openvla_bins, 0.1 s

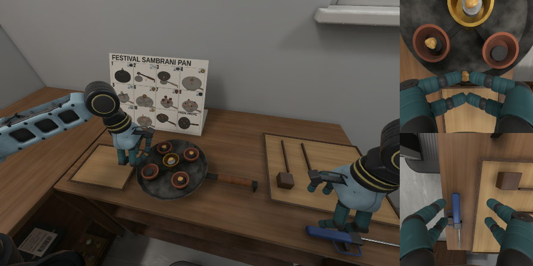R 300 174 375, 0 70 71, 17 -70 69, 66, tips 19 -41 132, 19 41 131, -19 41 131, -19 -41 131. L -187 79 513, 17 72 68, -20 70 -69, 8, tips 19 11 109, 19 -14 109, -19 -7 108, -19 7 108. Base. Head 12 45. Camera 493, 0 -71 -71

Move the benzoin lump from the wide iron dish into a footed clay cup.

128 128 128 128 128 128 150 128 128 128 128 128 128 128 128 128 128 128 128 130 129 125 128 130 129 11 128 128 128 128 128 128 128 128 128 128 128 128 128 128 128 128 128
